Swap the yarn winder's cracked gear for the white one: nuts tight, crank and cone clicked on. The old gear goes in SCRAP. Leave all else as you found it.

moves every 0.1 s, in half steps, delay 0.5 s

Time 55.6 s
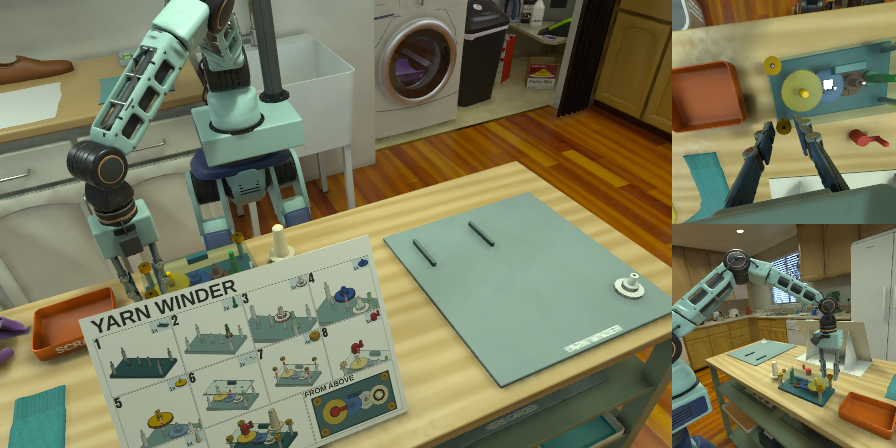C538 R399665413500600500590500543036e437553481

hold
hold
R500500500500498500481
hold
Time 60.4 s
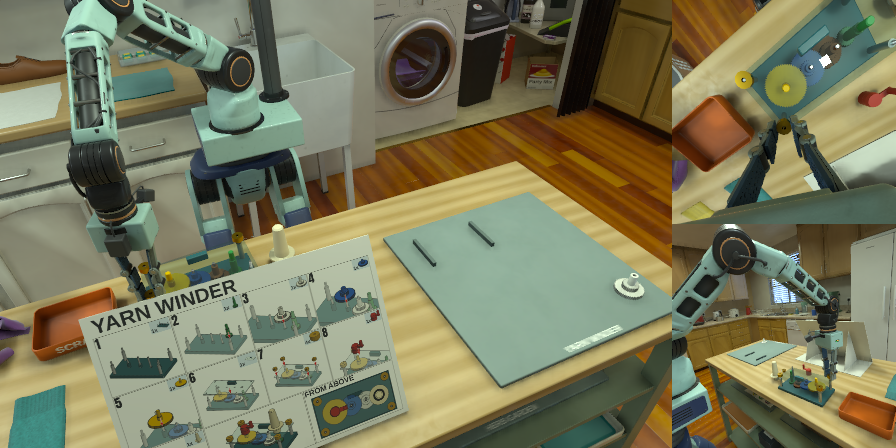C538 R399664414500600500600500505023e385553490

R500500500498508499500
R500500500500546500500
R500498500500588500500
R501498498500606500500
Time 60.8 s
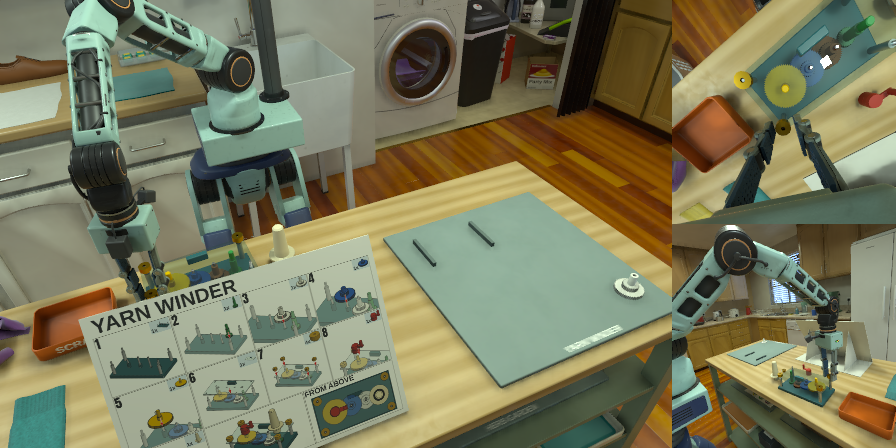C538 R400665414499600500600501505036e386553489

R500500500500610500500
R498500499500610500500
R500500500500612500500
R500500500500612500500
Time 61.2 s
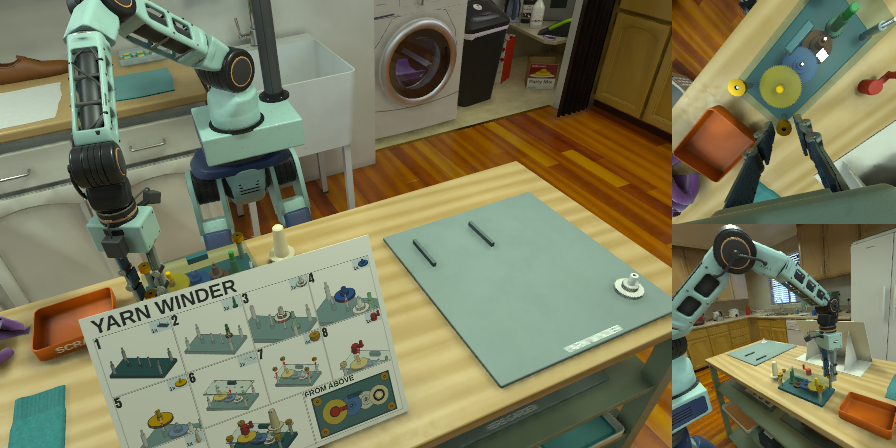C538 R400665414499600500598501481036e387552489

R500500500500612500500
R500500500500608500500
R500500500500610500500
R500500500502608501500
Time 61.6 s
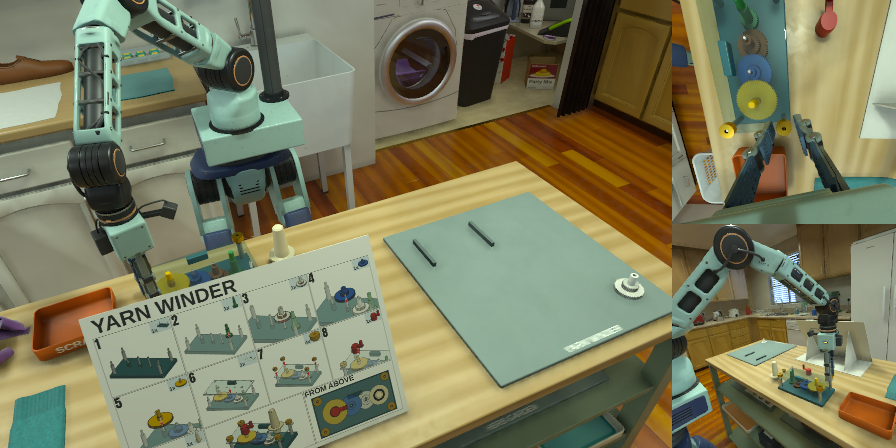C538 R400665414500600500552500415036e394549489

R500500500502610501500
R500500500500612500500
R502500501499610502500
R500500500500610500500
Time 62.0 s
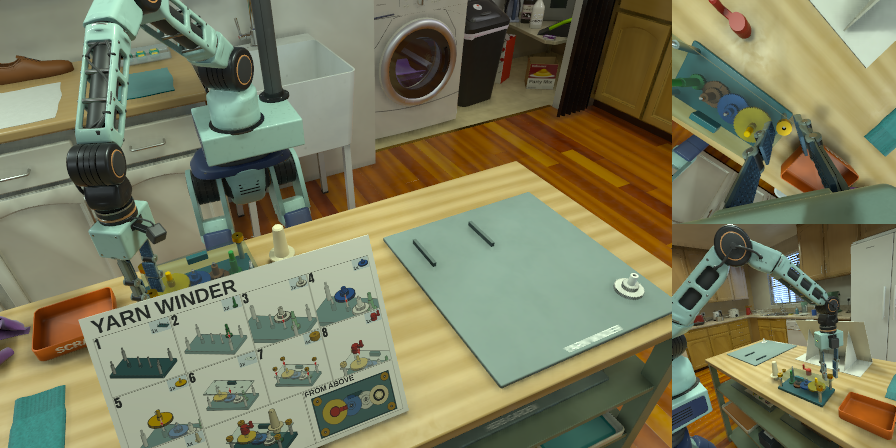C538 R400665413501600500471500404036e401547488

R501500498500608500500
R498500499500608500500
R500500500500612500500
R500500500500612500500
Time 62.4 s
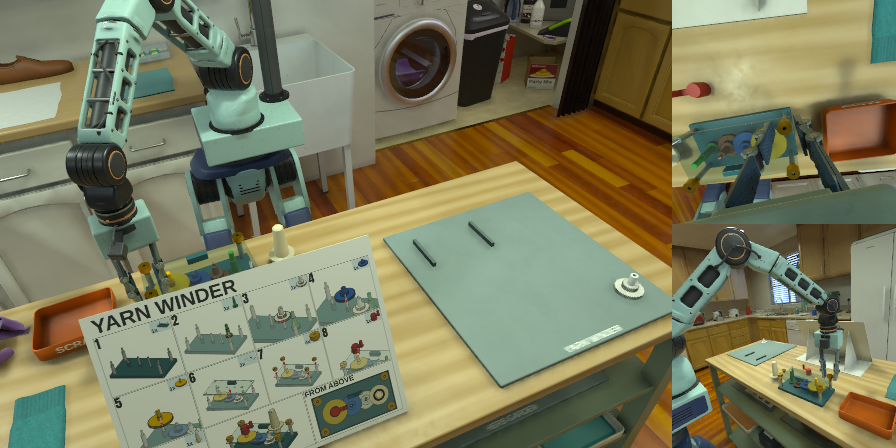C538 R400665413501600500409501458036e408546486

R500500500502610501500
R500500500502608501500
R502500501500608500500
R500500500500612500500
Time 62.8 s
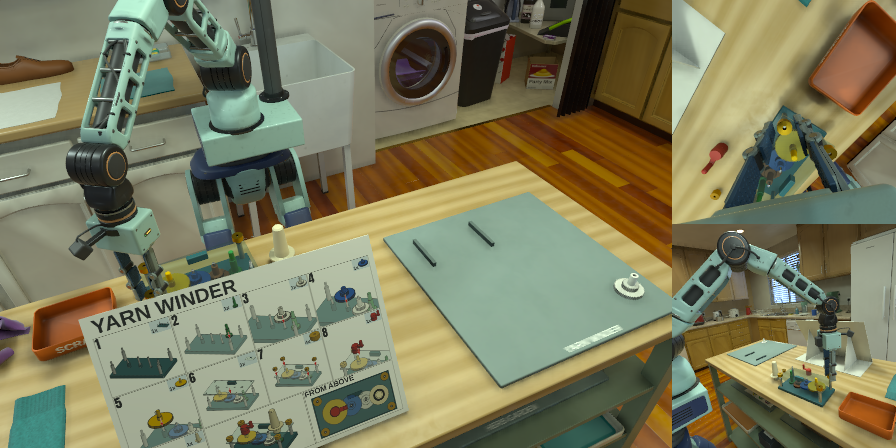C538 R400665413501600499408501539036e416546485

R499502502500610500500
R500502500499612502500
R502500501499608502500
R500500500500608500500
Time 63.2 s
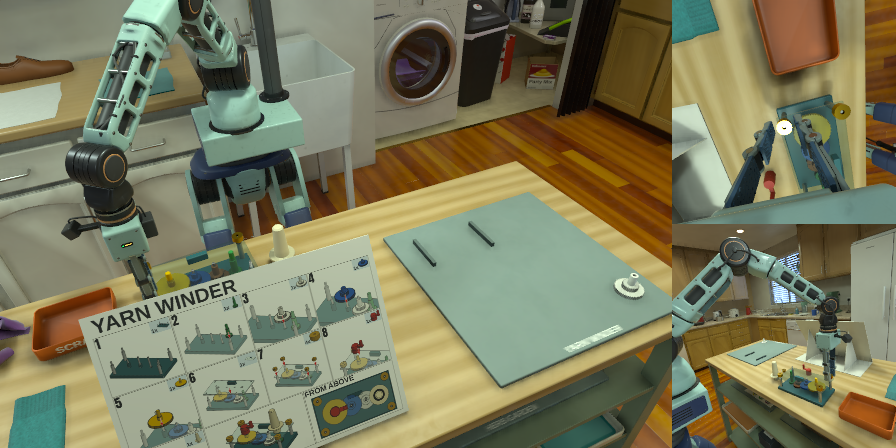C538 R399665413500600500467500594036e423548484

R498502499500610500500
R498502499500612500500
R500500500500610500500
R500500500500610500500
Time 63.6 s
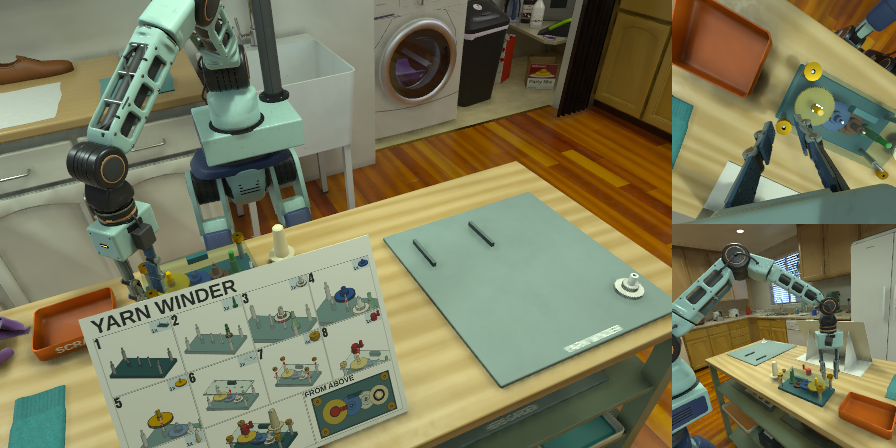C538 R400665413500600500548500588036e430550482

R500500500500604500500
R500500500500564500500
R500500500500520500500
hold
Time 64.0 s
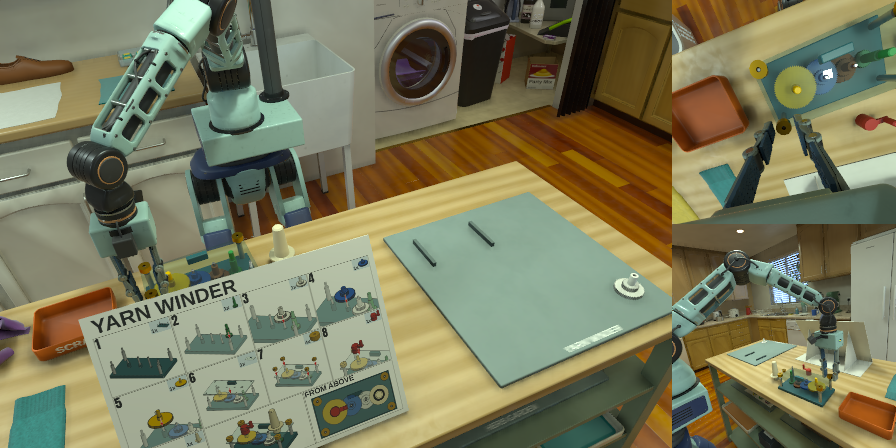C538 R399665413500600500597500523036e437553481

R500500500
R500500500500500500481
hold
hold
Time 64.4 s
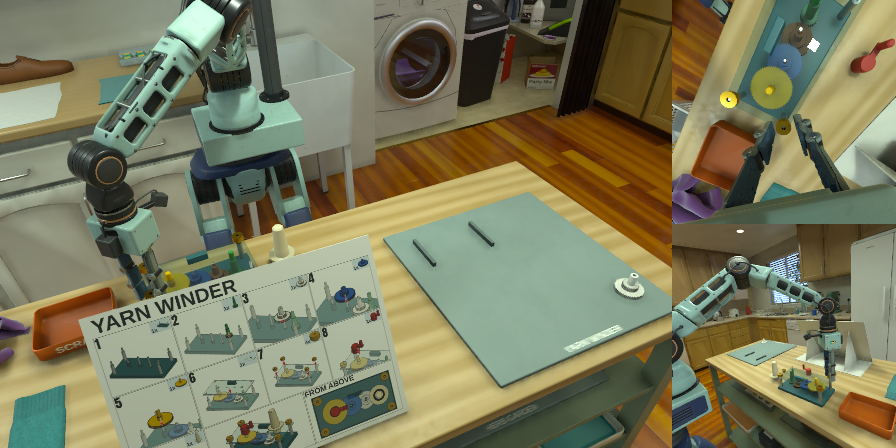C538 R399665413500600500593500464036e442556480

hold
hold
hold
R500500500500492500490
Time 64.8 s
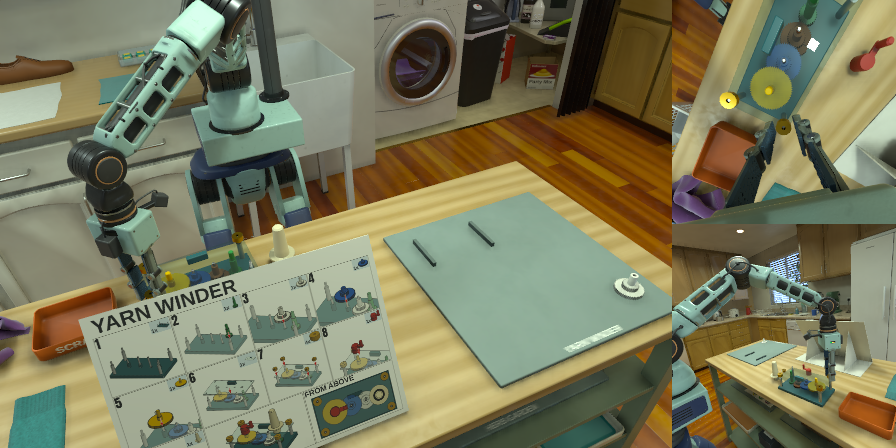C538 R400665413500600500593500464028e442556480

R500500500500454500500
R502500501500412500500
R500500500500392500500
R499500502500388500500
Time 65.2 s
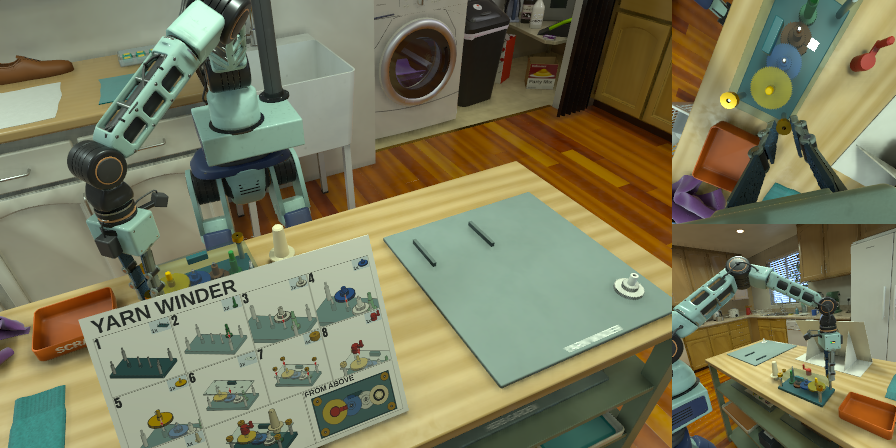C538 R399665414500600500593500464024e443556480

R500500500500388500500
R502500501500390500500
R502500501500390500500
R500500500500390500500
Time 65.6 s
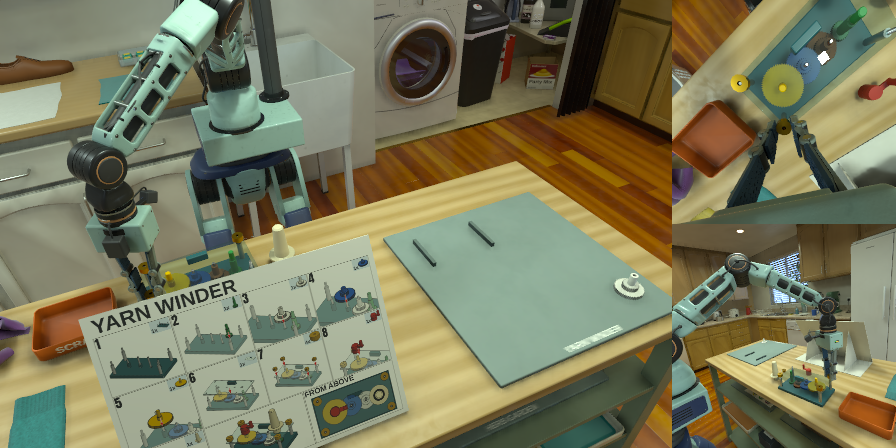C538 R399665414500600500600500507023e440554480

R500500500500390500500
R500500500500392500500
R500500500501392498500
R500500500501390498500
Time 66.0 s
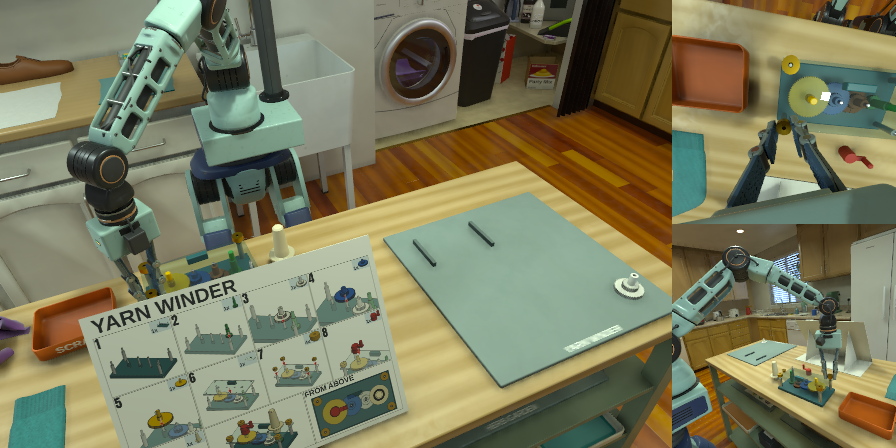C538 R399665413500600500561500579023e433551482

R500500500500390500500
R500500500500390500500
R500500500500390500500
R500500500500388500500
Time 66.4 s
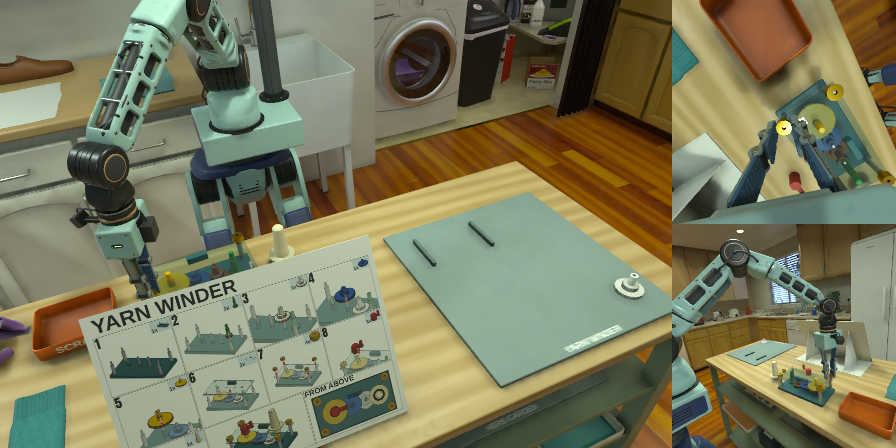C538 R399665413499600500481500598023e426548483

R500500500500390500500
R500500500502388501500
R500500500502390501500
R502500501500392500500
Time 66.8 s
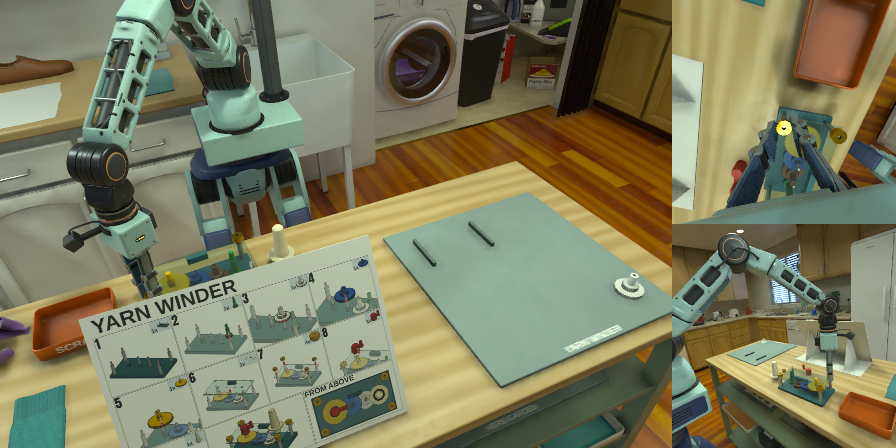C538 R399665413500600499415500553023e419547485

R502500501500390500500
R502500501501390498500
R502500501501388498500
R502500501500390500500
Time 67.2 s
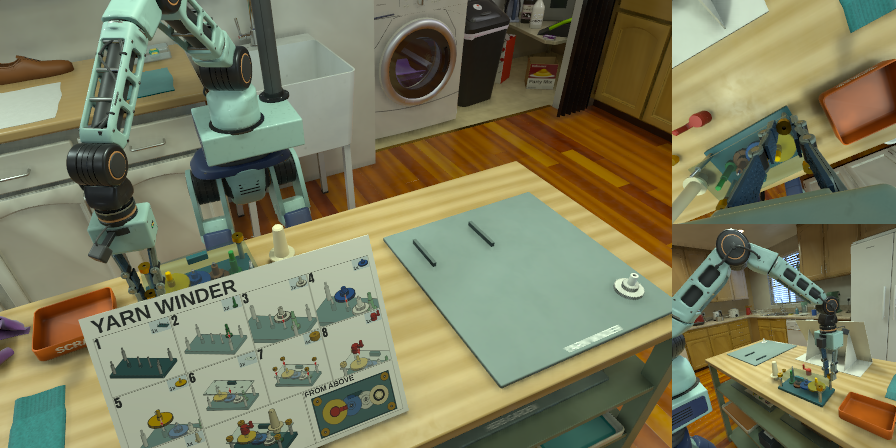C538 R399665413500600500404500472023e412546486

R502500501500392500500
R502500501501392498500
R502500501501390498500e458512506
R502502501501388498500
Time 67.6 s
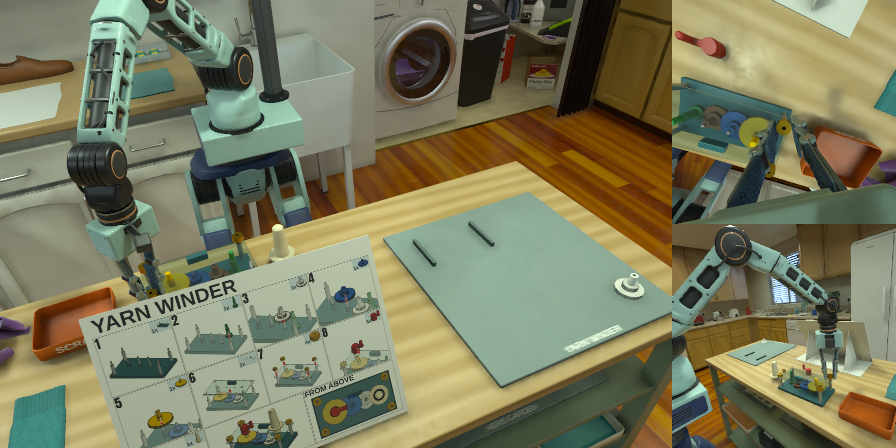C538 R399665413500600500457500410023e405547487

R502502501501392498500
R500502500500390500500
R500502500500388500500
R500500500500398500500
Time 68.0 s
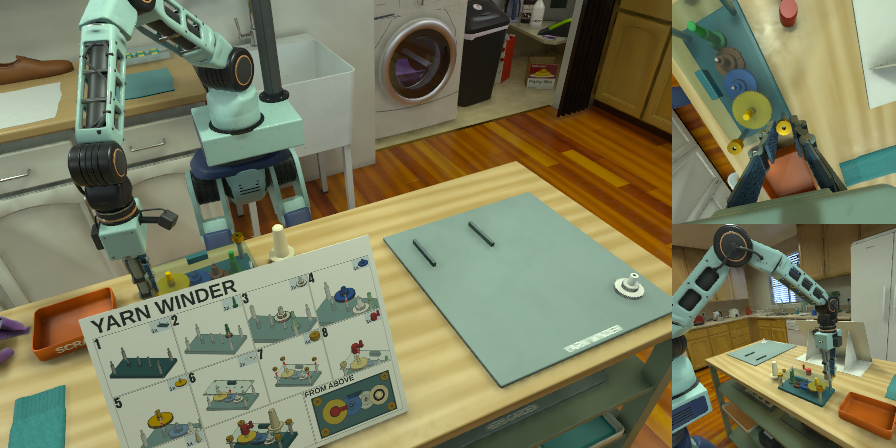C538 R399665413499600500538500408023e398548488

R500496500501438498500
R499490502501476498500
R499490502500496500500
R500496500
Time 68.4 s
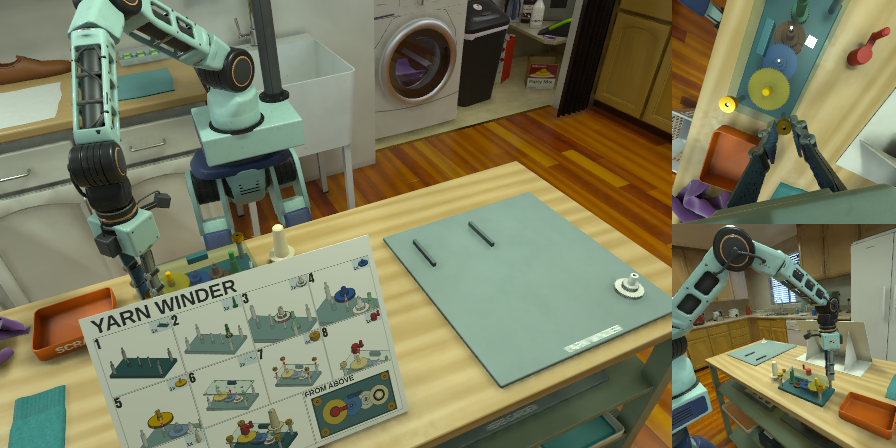C538 R400665413499600500594501467023e390551489

hold
hold
R500486500500540500500
R499472496500578500500
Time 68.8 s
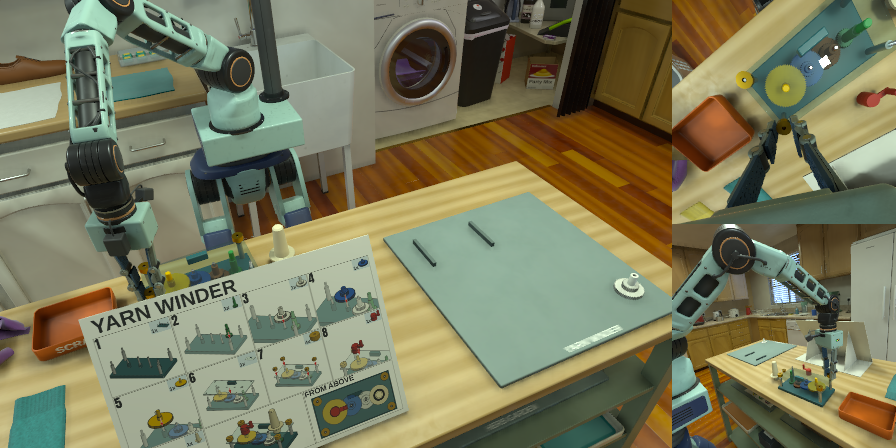C538 R399663414500600500600500506023e385553490

R494476486500594500500
R489490474500598500500
R487502467500600500500
R487508467499600502500
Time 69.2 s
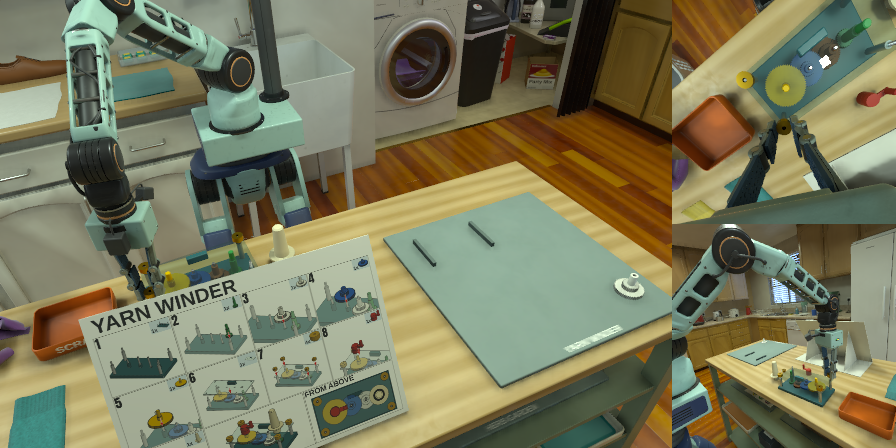C538 R399663414500600500600500501023e386552490

R488512469499600502500
R488514469500600500500
R488516471500600500500
R486518471499600502500
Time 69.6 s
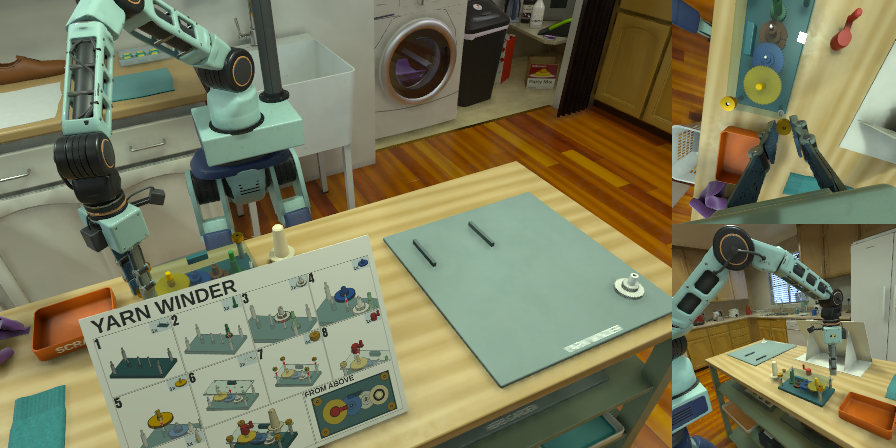C538 R398659410500600500576500435023e391550489

R490522472499600502500
R491526474498602501500
R492530479498602499500
R493530483500602500500
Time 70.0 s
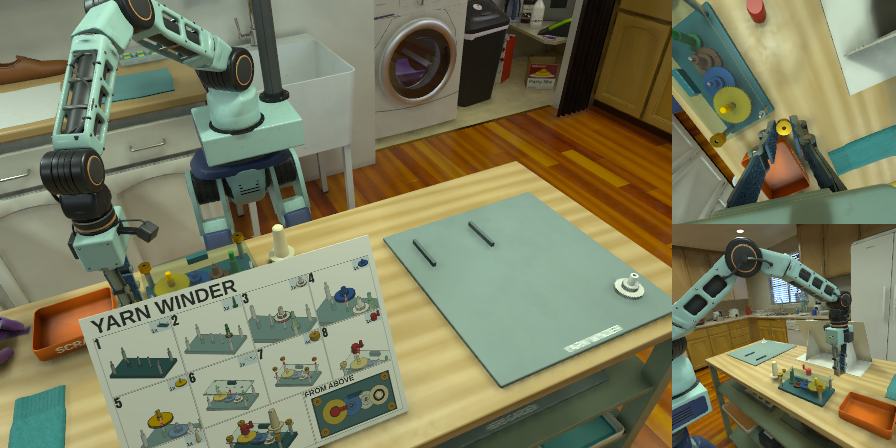C538 R395662403500600501510501400023e397554483

R493532488500600500500
R498536491499600502500
R499534496499594502500
R499534498500586500500
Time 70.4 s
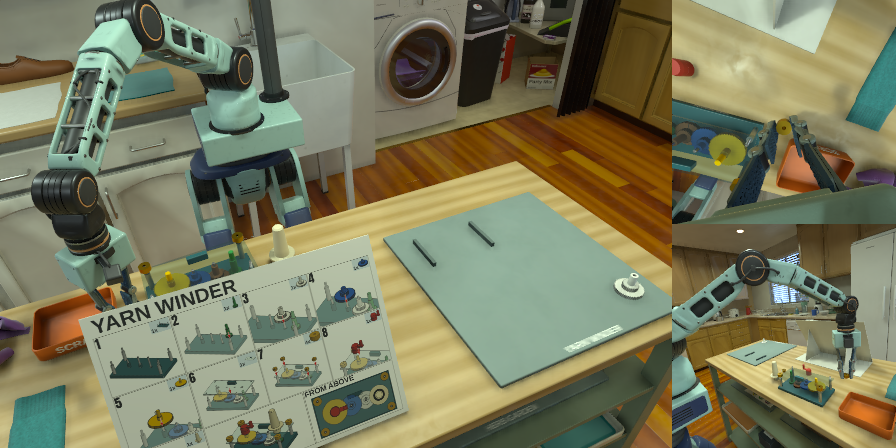C538 R393667397500600500437500422023e402560477

R498530499498554499500
R500524500
R502512501
R502504501500500500500
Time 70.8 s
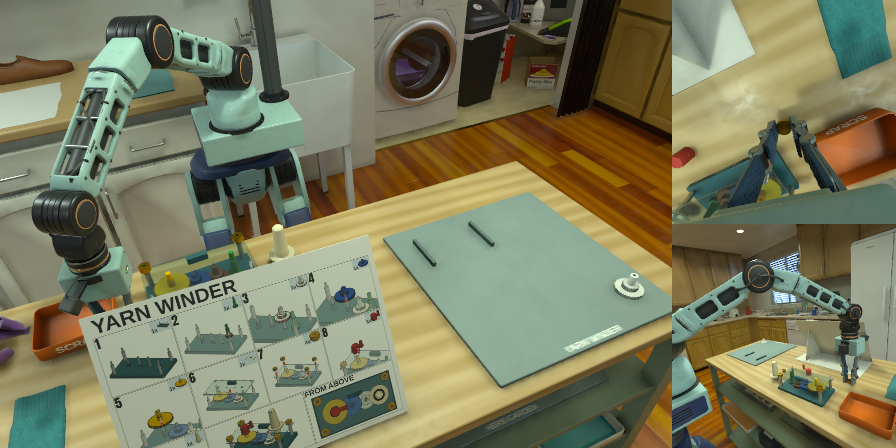C538 R392675394500600501401500486023e406566473

hold
hold
R500500500500500500514
hold
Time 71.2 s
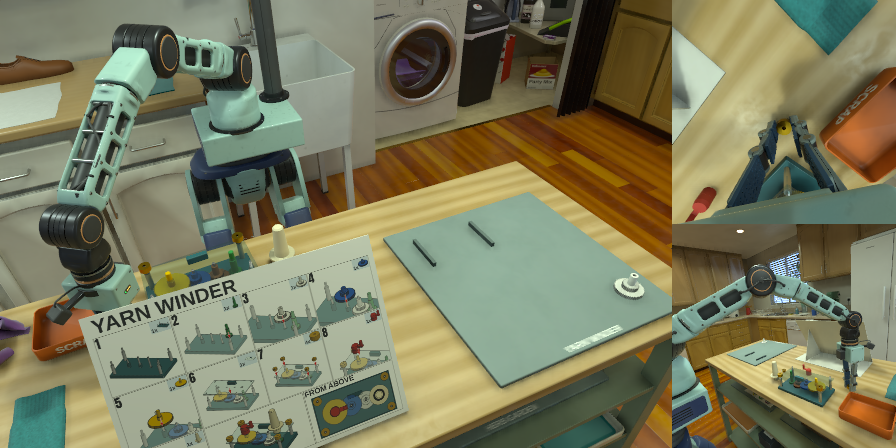C538 R392680394500600500402500518023e409570471

hold
hold
R500496500500504500500
R498478499500520500500
R499456502500540500500
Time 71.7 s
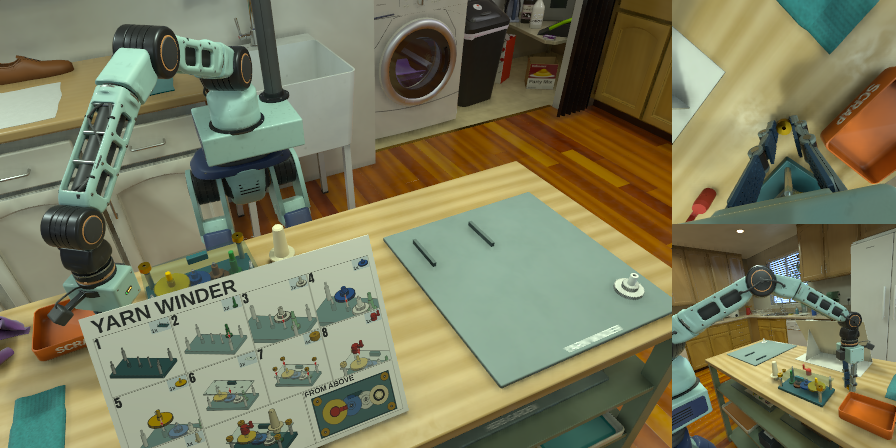C538 R392681394500600500402500518027e409570470

R502426507500564500500
R509408513500582500505
R522410532500590500500e529434536
R534428552502590499500e539430545
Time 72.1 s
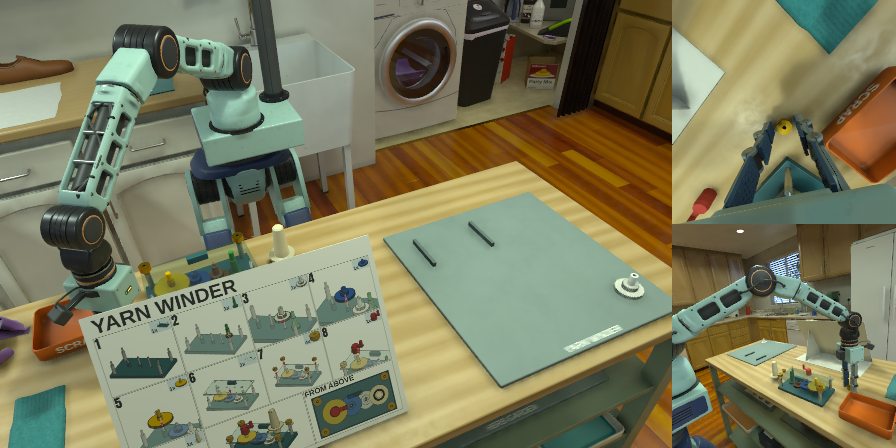C538 R392680394500600500402500520038e409570470

R545448566502592501500e549430551
R554466577502594501500e556432557
R558482584502594501500
R557492582502592499500
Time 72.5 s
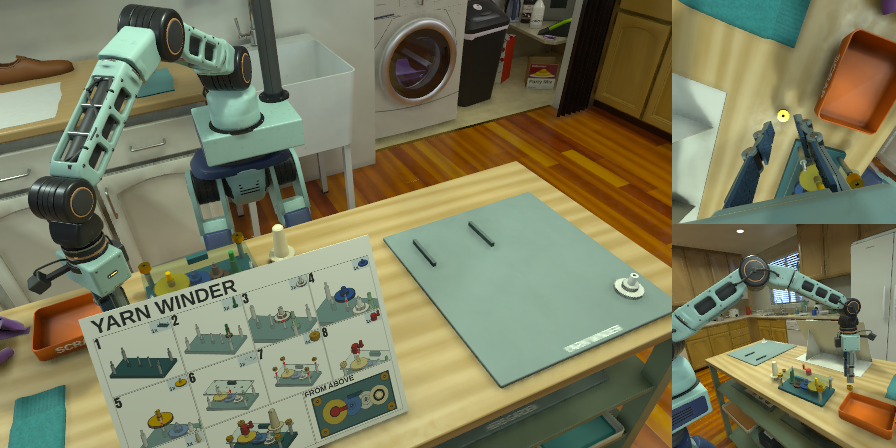C538 R392666395500600499421501561038e413561474

R559496583502594499500
R559498583502592501500
R559502587502594501500
R557502586502592501500
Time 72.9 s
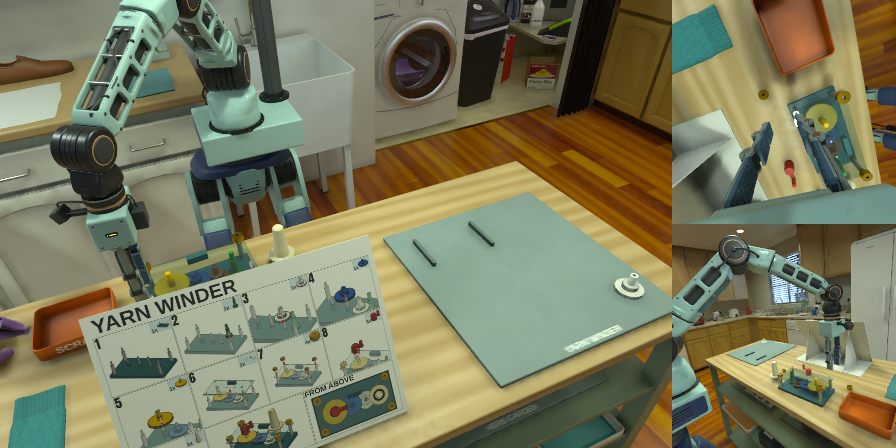C538 R402654409500600499479501598043e423545486

R558502584502592501500
R559504581502592501500
R555512573501588498500
R547518565501578498500
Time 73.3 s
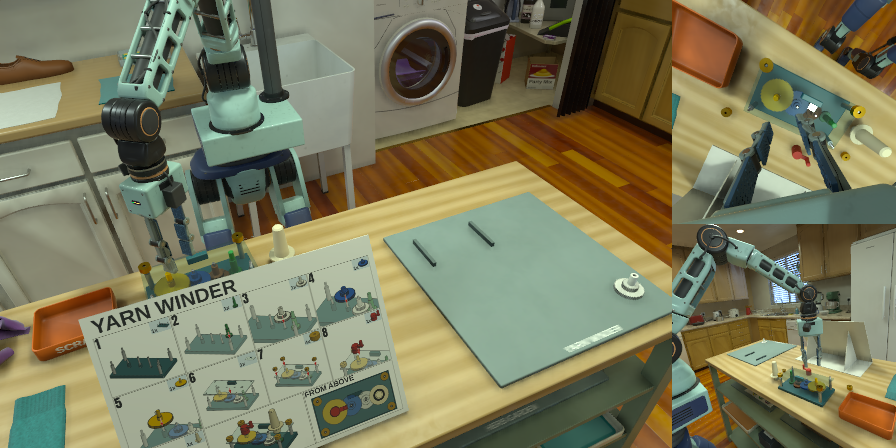C538 R415652428500600499548501588043e435535499

R528524544502554501500e537504517
R513528521502532501500e543514496
R505520504502514501500e531516488
R500510500e517510493
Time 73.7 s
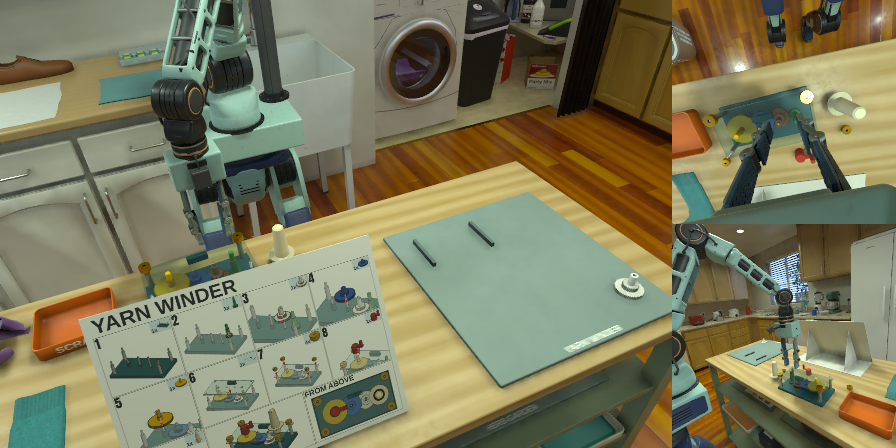C538 R428653446499600499593501537043e443528514

R500504500501500498500e507506496
Re502502499
R500500500500500500500
hold
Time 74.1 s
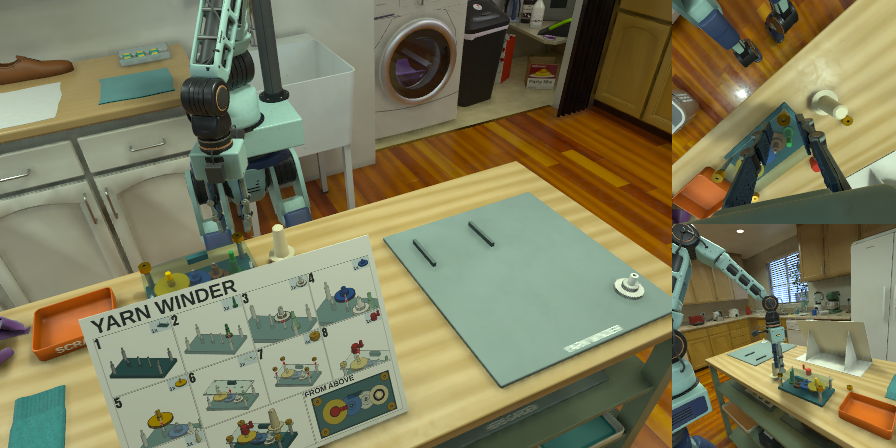C538 R435658456499600499600501495043e450528519

R500502500
R498514499
R498526501e522516482
R499526502e524518484
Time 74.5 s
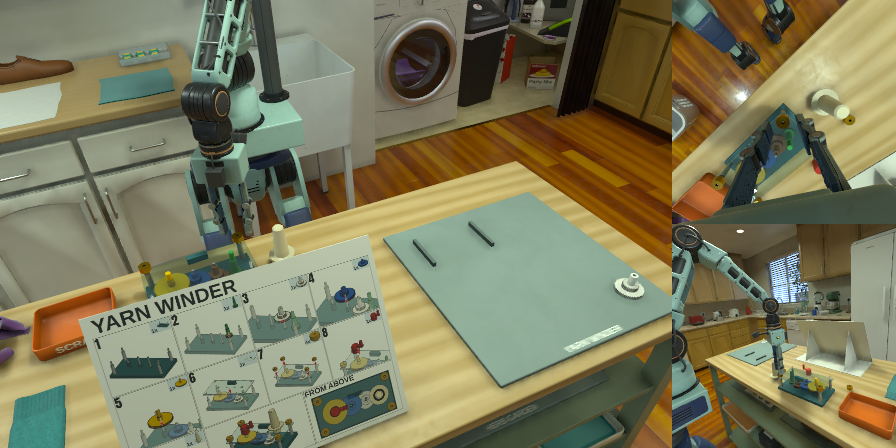C538 R435659456500600500600500493043e452529518

R500518500
R498510499
R500504500
hold
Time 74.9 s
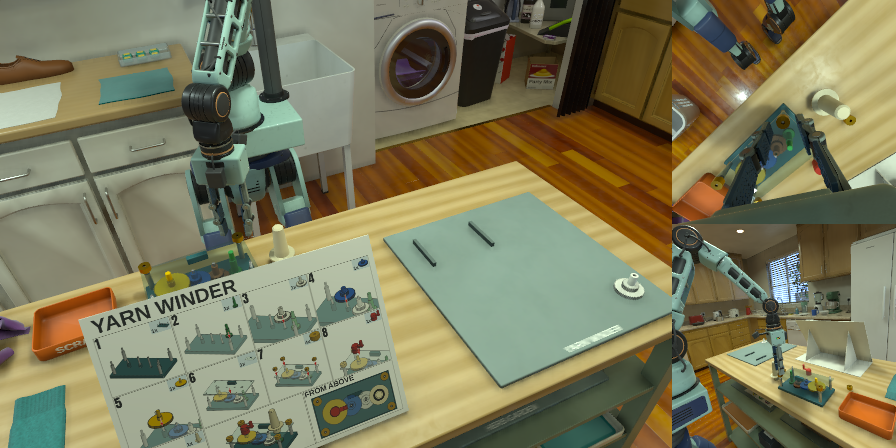C538 R435660456500600500600500493043e453530517

R500498500500500500474
hold
hold
hold
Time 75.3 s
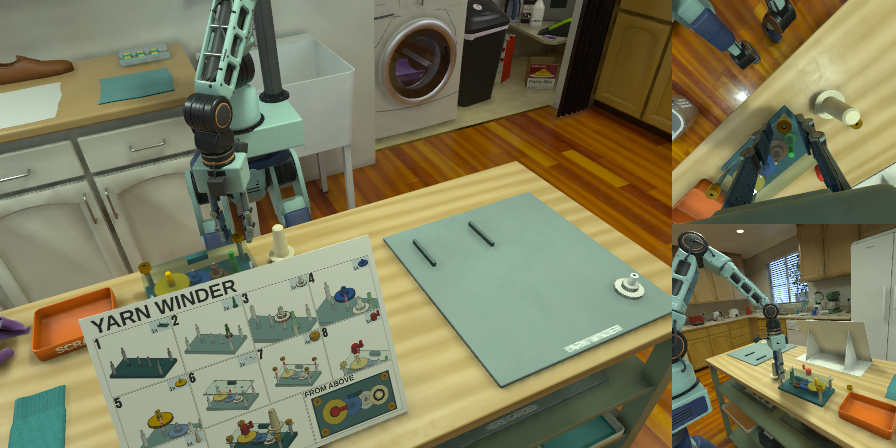C538 R434665456500600500600500493043e456532514

hold
hold
R500500500500492500500
R500500500500454500490
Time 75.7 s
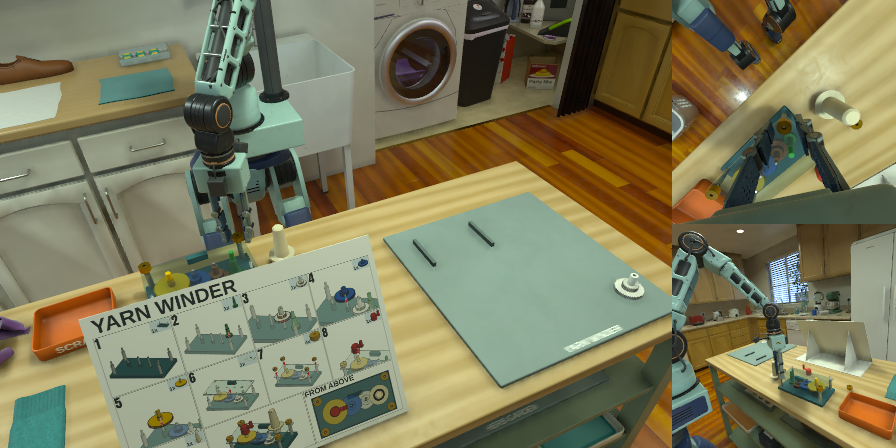C538 R434665456500600500600500493033e456532514

R500500500500412500500
R500500500500394500500
R502500501500392500500
R502500501500390500500
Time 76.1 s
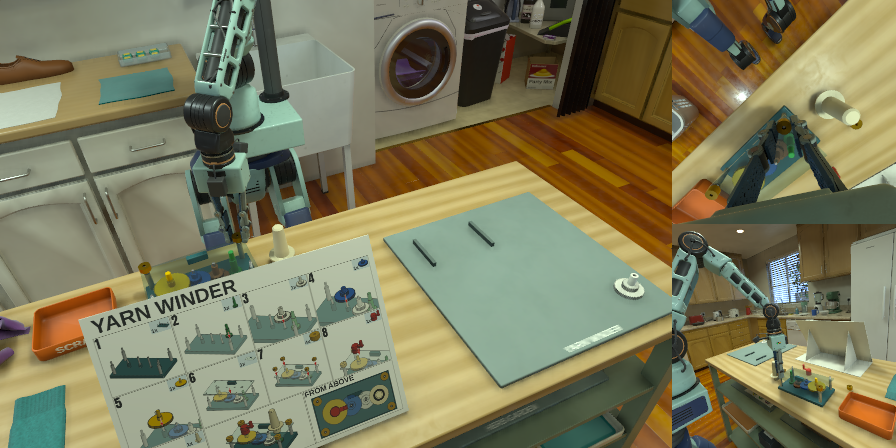C538 R434665456500600500600500493024e456532514

R499500502500388500500
R499500502500392500500
R500500500500390500500
R502500501501388498500
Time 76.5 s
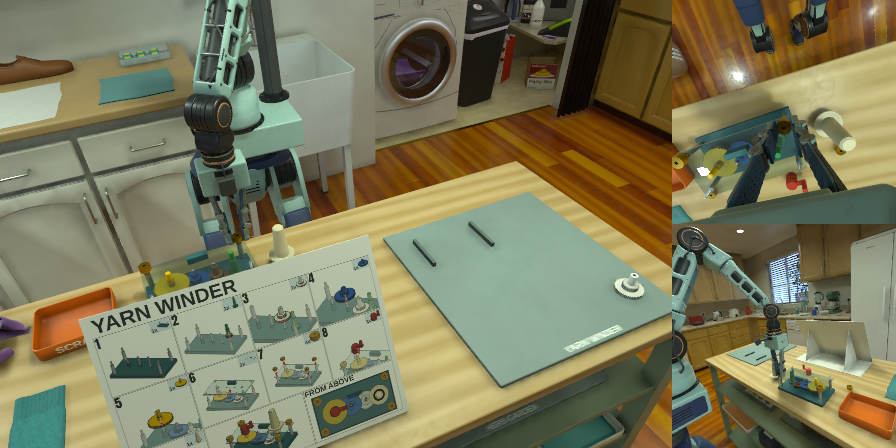C538 R434665456500600500589500546024e450530514

R502500501501390498500
R502500501500390500500
R502500501500392500500
R500500500502392501500
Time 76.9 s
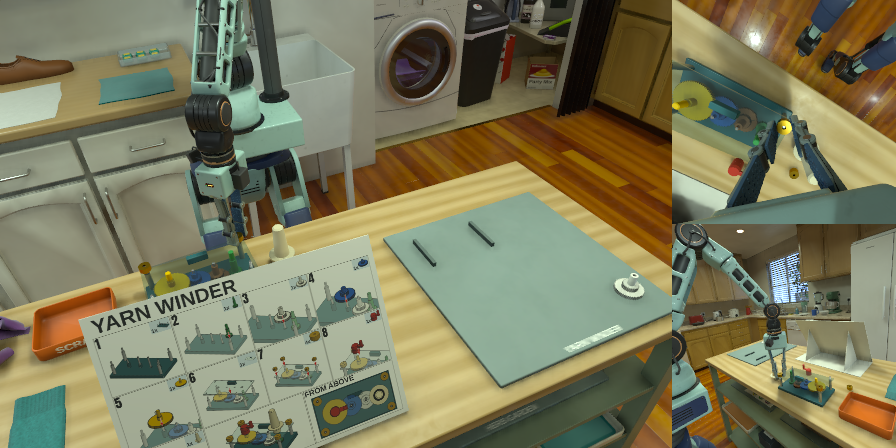C538 R434665456499600500526501597024e443528513

R500500500502392501500
R500500500502388501500
R500500500500388500500
R500500500500392500500
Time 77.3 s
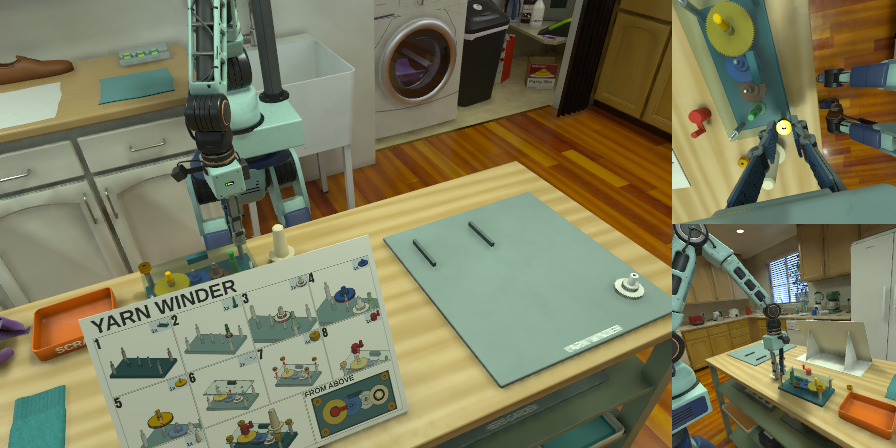C538 R434665456500600499444501583024e437527513

R500500500502388501500
R500500500502390501500
R500500500500390500500
R500500500500390500500
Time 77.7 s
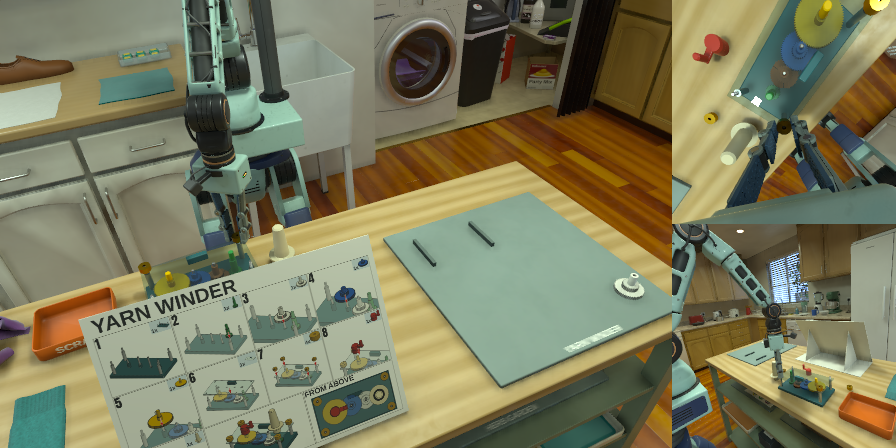C538 R434665456500600500401500514024e432527512

R500500500500390500500
R500500500500388500500
R500500500501390498500
R500502500501392498500
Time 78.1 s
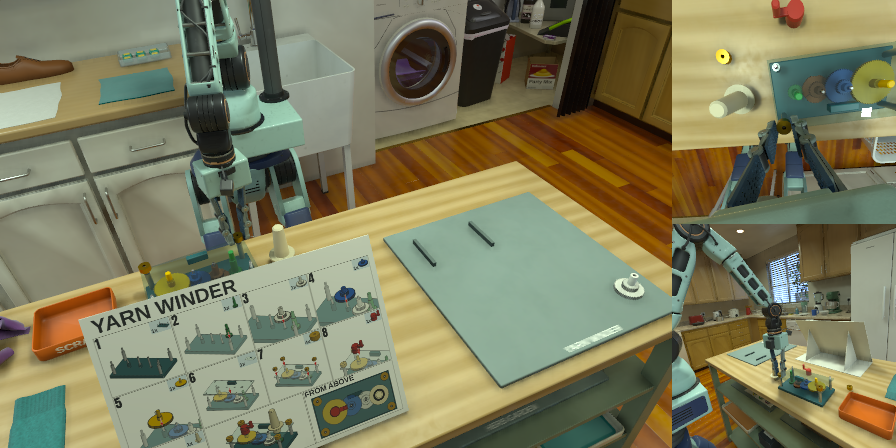C538 R435665456500600500423500436024e427527511

R500502500500390500500
R500500500500390500500
R500500500500392500500
R500502500500390500500
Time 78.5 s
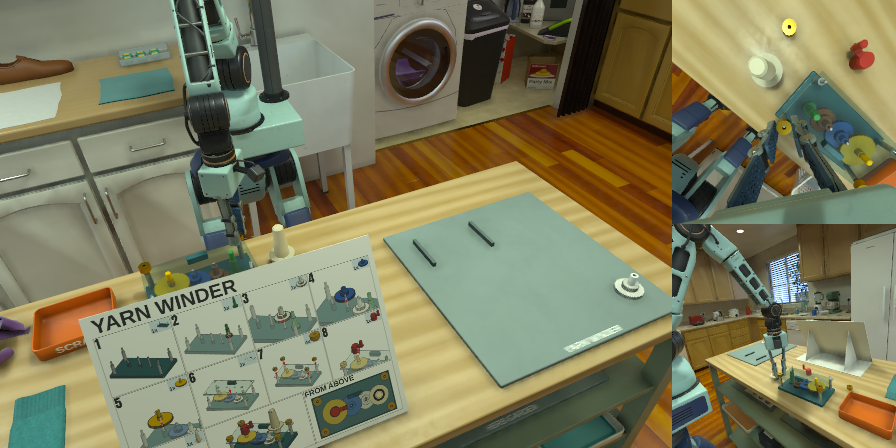C538 R435665456500600500496500400024e421527511

R500502500500388500500
R500502500500388500500
R500502500500398500500e455512490
R500500500500436500500
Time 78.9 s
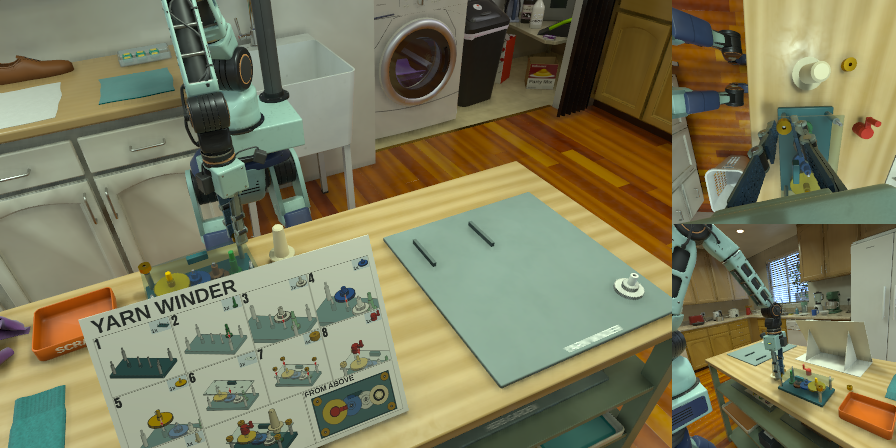C538 R434664456500600500571500430024e416528510

R500500500500478500500
hold
R500500500500500500500
hold
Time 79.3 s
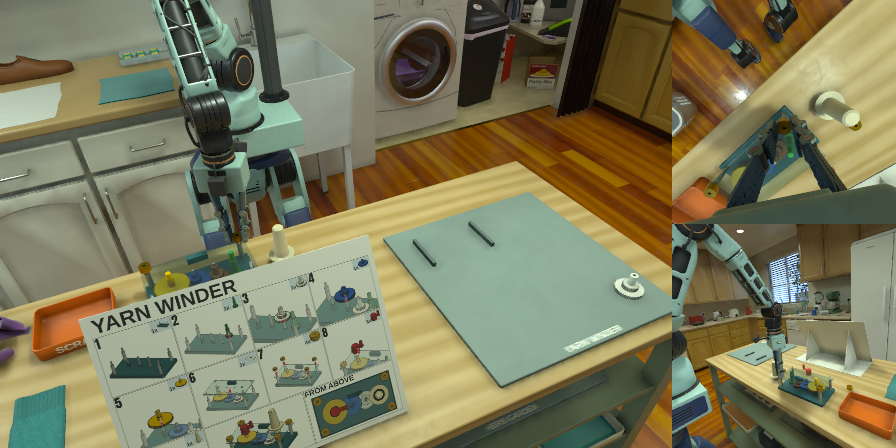C538 R434664456500600500600500505024e409529509

R500500500500500500515
R500500500500500500511
hold
hold
R500502500500508500500
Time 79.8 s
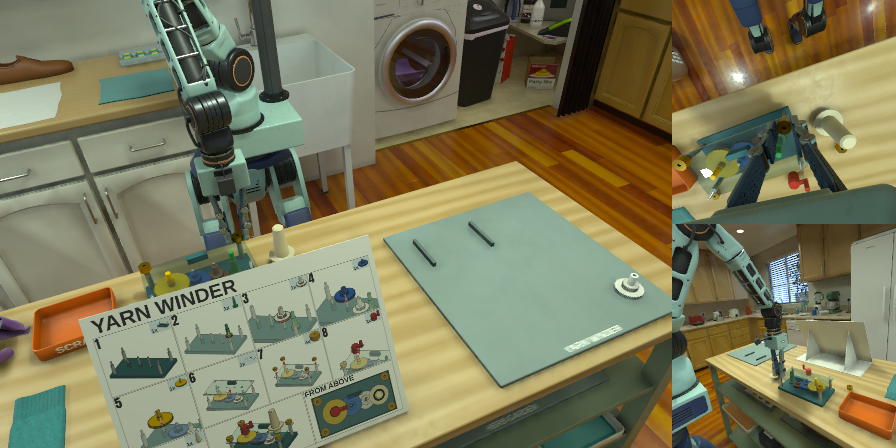C538 R434664456500600500594500534024e405530508

R500502500500546500500
R500500500500588500500
R500500500500608500500
R500500500500608500500
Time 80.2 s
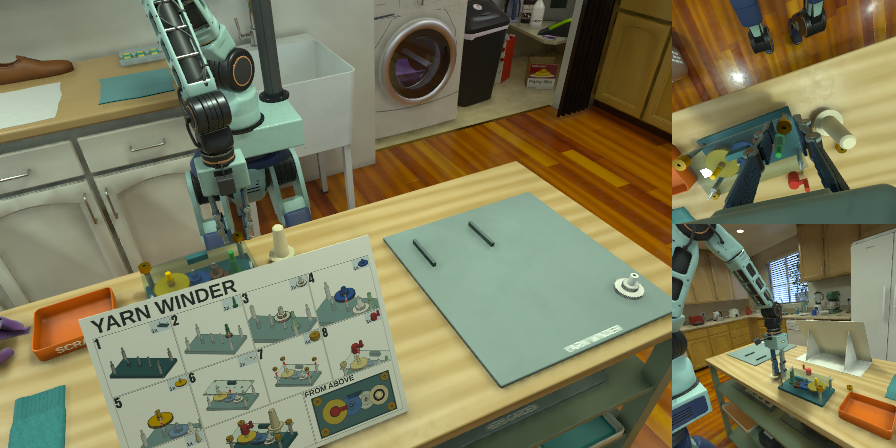C538 R434664456500600500594500534035e405530508

R500500500500608500500
R500498500500610500500
R500498500500610500500
R500500500500610500500
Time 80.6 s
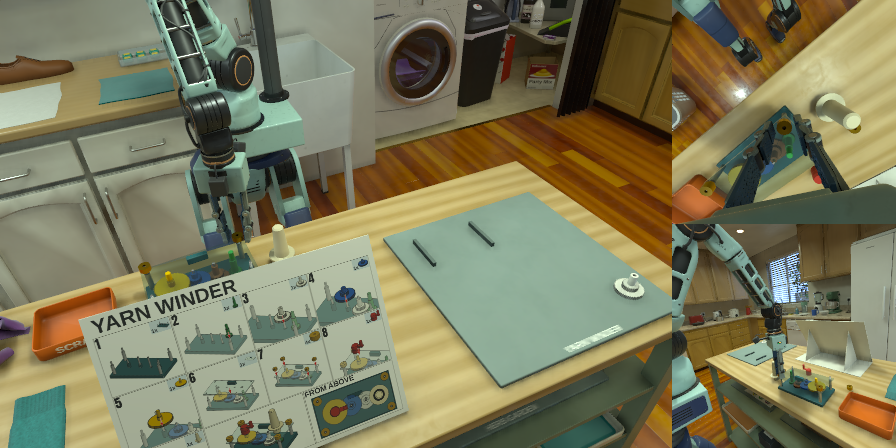C538 R434665456500600500599500489035e408529509

R500502500500612500500
R500500500500610500500
R500498500500610500500
R500500500502612501500
